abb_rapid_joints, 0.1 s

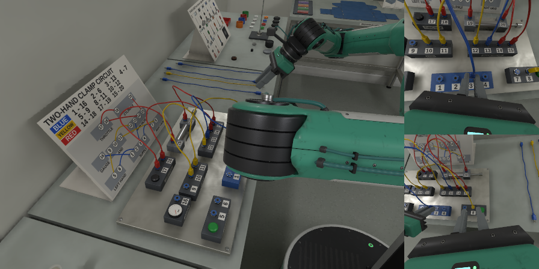R joints 44 53 -44 136 45 -91 51, 521 -218 215, 58 13 -80, 21 -98 0, 22. L joints 94 14 -120 114 41 -67 108, 542 -14 88, 58 -12 -81, -20 -98 0, 12. Torso joints 656. Base. Camera 458 628 684, 23 -73 -65, -95 -30 -1
T_ROB_R: MoveAbsJ [44.2,52.5,-43.9,136.0,45.5,-90.6,51.0], vmax, fine, tool0;
T_ROB_R: g_MoveTo 21.9;
T_ROB_L: MoveAbsJ [94.5,14.4,-120.4,114.5,41.4,-67.3,107.7], vmax, fine, tool0;
T_ROB_L: g_MoveTo 11.9;
Set_torso [656.2];
Set_base [0.0,0.0,0.0];

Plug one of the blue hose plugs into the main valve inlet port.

T_ROB_L: MoveAbsJ [93.9,14.3,-120.6,114.2,40.7,-67.3,107.8], vmax, fine, tool0;
T_ROB_L: g_MoveTo 0.3;
Set_base [0.0,0.2,0.0];
